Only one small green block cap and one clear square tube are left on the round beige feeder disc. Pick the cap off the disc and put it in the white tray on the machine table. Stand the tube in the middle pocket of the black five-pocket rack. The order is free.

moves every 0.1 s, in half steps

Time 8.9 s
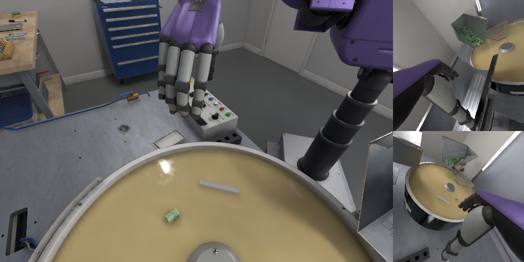C543 R501571376500600500473500404168t526482716i537682718m507683719r478684713l451681680e521474532 L631546312500600500526500596168t526518716i537318718m507317719r478316713l451319680e745519311

R501498504 L502498502
Ri499500500m500497500
Ri496500500m500466497r500482502l500496502
Ri493500499m501423474r501428488l503461511 L501498504
Ri492500499m503406433r503397448l510407492
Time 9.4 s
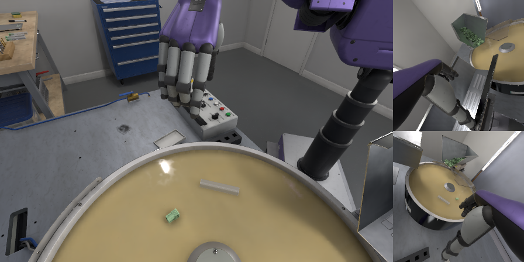C543 R502571376500600500473500404144t526482716i531682718m507623704r478632709l453655689e521474531 L631546311500600500526500597168t526518716i537318718m507317719r478316713l451319680e745519311

Ri494501499m503433425r504413407l513395443
Rm503472447r504461420l509433421
Rl502482438
Rm501499489l500501477
Rr500500497l502500494
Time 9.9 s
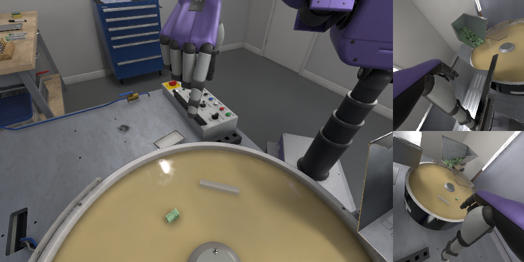C543 R502571376500600500473500404122t526481716i527683717m511576633r483570618l462567609e521474532 L631546311500600500526500596168t526518716i537318718m507317719r478316713l451319680e745519311

R500500502t500503501i499489502l501501495
R498502490500506500500t500511501i499481502m500500498
R495506473500514500500t500511501i500483501
R489512453500516500500t500512500i500487500e449514418
R484516440498516500500t500512500i500487500e441526408
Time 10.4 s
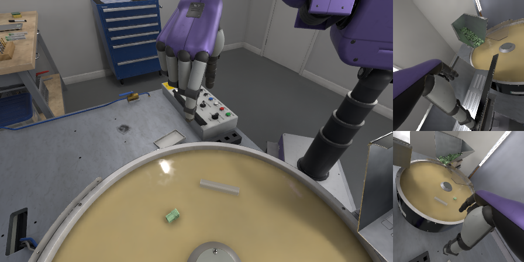C543 R500573368501600501464502407096t527495717i526660719m511576630r483570616l463568605e518473524 L631546311500600500526500597168t526518716i537318718m507317719r478316713l451319680e745519311

R481518436496518503500t500513500i500486500e446522403
R484518440496516503500t500513500i500487500e453518405
R489516443495514503500t500512500i500487500e456524411
R488516447493512504500t500512500i500487500e452548422
R488518451493510504500t500512500i500488500e448570431
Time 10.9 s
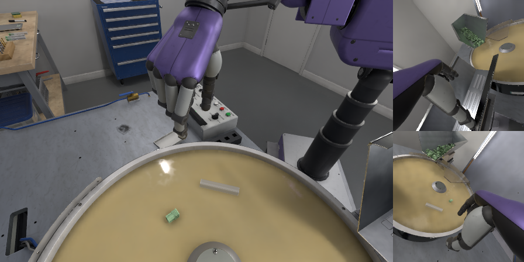C543 R496578353501600503452503412068t526514718i526640719m511576630r483570616l463568605e508477505 L631546311500600500526500597168t526518716i537318718m507317719r478316713l451319680e745519311

R487516456492510502500t500511500i500488495e454564434
R485514456492510502500t500511500i500488488e471530428
R487514456494510501500t500510500i502488481e484502422
R491516453494510501500t500510498i502490484
R488518451492510502500t500510491i502497491
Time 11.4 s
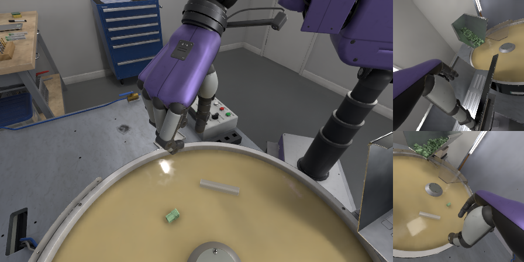C543 R493583340501600503443503418041t527531717i528619700m511576630r483570616l463568605e503482490 L631546311500600500526500597168t526518716i537318718m507317719r478316713l451319680e745519311

R488518451493510504500t501511485i501497498
R487518445493512504500t501510482
R486518438492514502500t501510491i500498500
R482522432492516502500t500499501
R479528427493516504500t501500499
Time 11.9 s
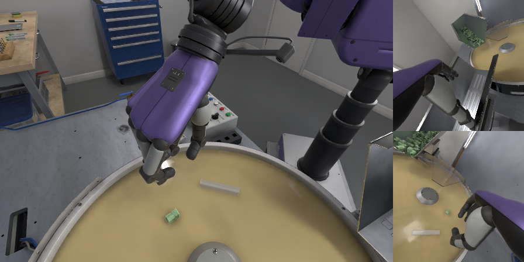C543 R488590322502600504432504427026t528544702i529617698m511576630r483570616l463568605e505475467 L631546311500600500526500597168t526518716i537318718m507317719r478316713l451319680e745519311

R481532426491516504500t501501495
R486534431491516504500t501505495i500499500
R487534443491514504500t500506499i501493498m500500497r500501497l501501497
R490530459491512504500t500502499i499500500m499500500r500501500l501500500
R493526475493510504500t500502498i500497499m500500499r500501499l501500499
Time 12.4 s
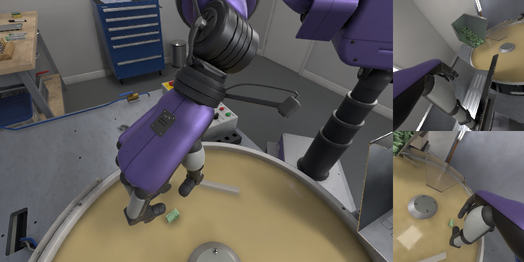C543 R484600306502600503423503437020t529549696i529614697m511576628r483570615l463568604e510474444 L631546311500600500526500597168t526518716i537318718m507317719r478316713l451319680e745519311

R498518488t500499499i499504501m500500502r500500501l500500501
R499510496495502503500
R500504500r500500501
R502500502496500503500
hold
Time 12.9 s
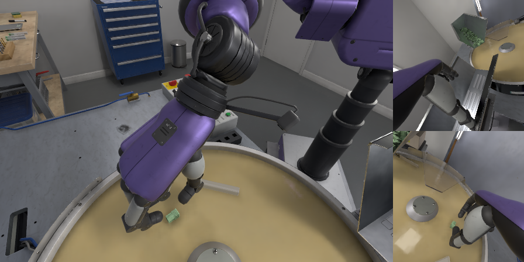C543 R484603304501600501422501438022t529548696i529617698m511576630r483570615l462568604e510475440 L631546311500600500526500597168t526518716i537318718m507317719r478316713l451319680e745519311

R500496502
hold
hold
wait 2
R501496506
R502494508
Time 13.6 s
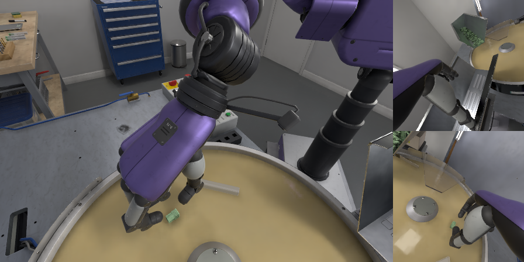C543 R484603304500600500422500438022t529548696i529617698m511576630r483570616l462568604e510475441 L631546311500600500526500597168t526518716i537318718m507317719r478316713l451319680e745519311

hold
R499496504
hold
hold
R501510504500504500500
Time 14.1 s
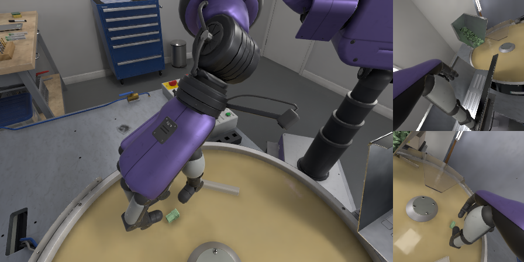C543 R484603304500600500422500438022t529548696i529617698m511576630r483570616l462568604e510475441 L631546311500600500526500597168t526518716i537318718m507317719r478316713l451319680e745519311

R501522504500506500500
R498530502500506500500
R496530501500506500500
R498524502
R501516504
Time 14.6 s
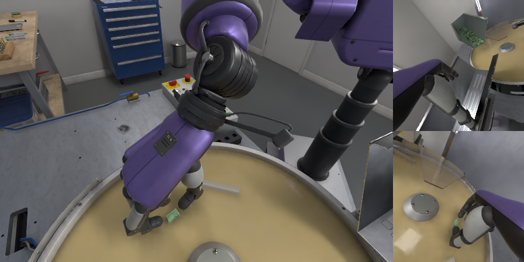C543 R483610304501600501419501442022t529548696i529617698m511576630r483570616l462568604e511477436 L631546311500600500526500597168t526518716i537318718m507317719r478316713l451319680e745519311

R503508504
R501506506
R501502504
hold
hold
Rt501506500i501496500
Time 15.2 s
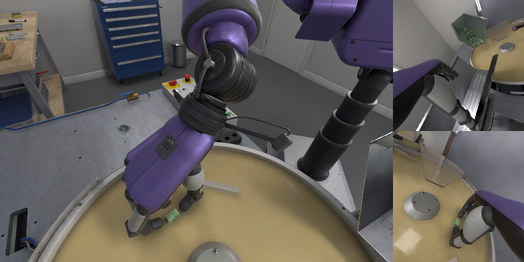C543 R483612304500600500419501442022t529548696i529617698m511576630r483570616l462568604e511477436 L631546311500600500526500597168t526518716i537318718m507317719r478316713l451319680e745519311

Rt501507500i501495500
hold
Rt500503500i500495500
Ri500495500
Ri500495500
